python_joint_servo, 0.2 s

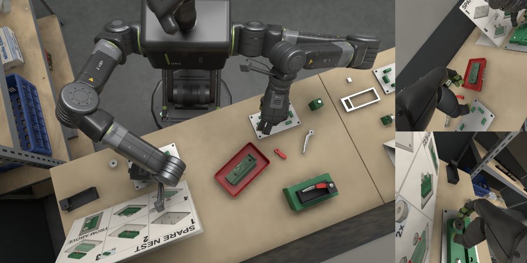R joints 127 12 -122 85 107 -104 158, 510 -137 55, 0 0 -100, -13 -99 0, 39, tips 15 19 124, 25 73 126, 6 72 125, -10 42 57, -22 42 51. L joints 138 75 -80 140 100 -95 63, 331 247 192, 0 0 -100, -100 8 0, 52, tips 15 -13 124, 23 -80 125, 6 -81 125, -10 -41 66, -21 -39 59. Torso joints 182. Base. Camera 574 45 1009, -23 0 -97, -1 100 0
right.servo_j([2.220, 0.206, -2.123, 1.489, 1.874, -1.818, 2.759])
right.gripper.move(0.039)
right.move_thumb(0.015, 0.019, 0.124)
right.move_index(0.025, 0.073, 0.126)
right.move_middle(0.006, 0.072, 0.125)
right.move_ring(-0.010, 0.042, 0.057)
right.move_little(-0.022, 0.042, 0.051)
left.servo_j([2.408, 1.303, -1.401, 2.443, 1.746, -1.650, 1.092])
left.gripper.move(0.052)
left.move_thumb(0.015, -0.013, 0.124)
left.move_index(0.023, -0.080, 0.125)
left.move_middle(0.006, -0.081, 0.125)
left.move_ring(-0.010, -0.041, 0.066)
left.move_little(-0.021, -0.039, 0.059)
torso.move(0.182)
base.move(0.000, 0.000, 0.000)

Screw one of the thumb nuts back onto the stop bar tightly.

right.gripper.move(0.043)
right.move_thumb(0.015, 0.018, 0.124)
right.move_index(0.024, 0.076, 0.125)
right.move_middle(0.006, 0.076, 0.125)
right.move_ring(-0.010, 0.040, 0.061)
right.move_little(-0.022, 0.041, 0.055)
left.move_middle(0.006, -0.081, 0.126)
left.move_ring(-0.010, -0.041, 0.067)
